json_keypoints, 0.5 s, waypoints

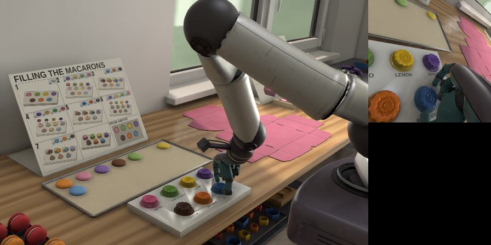R 453 -120 23, 0 0 -100, 78 -63 0, 32, tips 16 14 108, 16 79 109, 7 43 71, -10 40 62, -21 39 57. Camera -111 797 599, 57 -74 -34, -77 -63 7
{"arm": {"points": [453.5, -119.7, 143.0, 433.2, -103.5, 23.0, 473.5, -135.9, 23.0], "thumb": [15.7, 14.4, 107.9], "index": [15.6, 79.1, 108.6], "middle": [6.6, 43.2, 70.6], "ring": [-9.9, 40.4, 62.0], "little": [-21.2, 39.4, 56.6]}}

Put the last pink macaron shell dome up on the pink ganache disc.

{"arm": {"points": [494.3, -94.1, 174.5, 474.0, -77.8, 54.5, 514.4, -110.3, 54.5], "thumb": [15.7, 14.5, 107.8], "index": [15.7, 80.1, 108.7], "middle": [6.6, 43.2, 74.0], "ring": [-9.9, 40.5, 65.0], "little": [-21.2, 39.4, 58.6]}}
